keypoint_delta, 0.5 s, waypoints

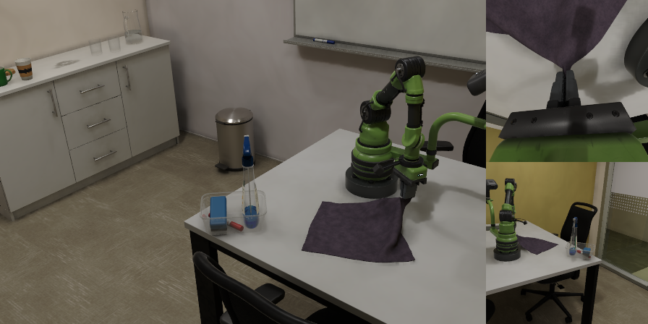R 450 869 1429, 0 100 0, -33 0 94, 3. Camera 960, -3 46 89, 100 6 0

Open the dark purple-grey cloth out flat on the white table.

R526557508506501497501501505
